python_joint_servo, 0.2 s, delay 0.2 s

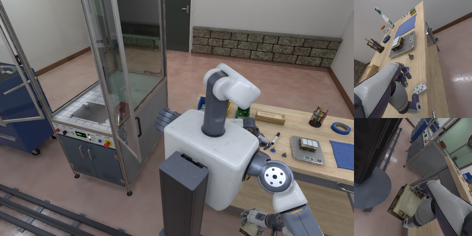R joints -47 52 -10 126 64 -43 -79, 172 -218 821, 14 1 -99, 0 100 1, 75, tips 15 2 126, 21 92 126, 4 92 126, -12 94 122, -27 93 107. L joints 50 13 -66 88 37 -65 21, 554 -74 954, 0 1 -100, -72 69 0, 27, tips 16 -18 106, 16 -76 107, 6 -43 74, -10 -40 66, -21 -39 60. Torso joints 820. Base. Camera -442 -246 1860, 62 51 -60, 63 -77 0
right.servo_j([-0.823, 0.901, -0.173, 2.205, 1.124, -0.742, -1.383])
right.gripper.move(0.075)
right.move_thumb(0.015, 0.002, 0.126)
right.move_index(0.021, 0.092, 0.126)
right.move_middle(0.004, 0.092, 0.126)
right.move_ring(-0.012, 0.094, 0.122)
right.move_little(-0.027, 0.093, 0.107)
left.servo_j([0.871, 0.232, -1.148, 1.543, 0.650, -1.129, 0.374])
left.gripper.move(0.027)
left.move_thumb(0.016, -0.018, 0.106)
left.move_index(0.016, -0.076, 0.107)
left.move_middle(0.006, -0.043, 0.074)
left.move_ring(-0.010, -0.040, 0.066)
left.move_little(-0.021, -0.039, 0.060)
torso.move(0.820)
base.move(0.000, 0.000, 0.000)

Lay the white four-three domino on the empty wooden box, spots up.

right.servo_j([-0.818, 0.899, -0.176, 2.205, 1.115, -0.752, -1.372])
right.gripper.move(0.060)
right.move_thumb(0.016, 0.035, 0.125)
right.move_index(0.020, 0.071, 0.126)
right.move_middle(0.003, 0.086, 0.125)
right.move_ring(-0.012, 0.088, 0.123)
left.servo_j([0.870, 0.232, -1.148, 1.544, 0.648, -1.127, 0.376])
base.move(0.000, 0.000, -0.009)
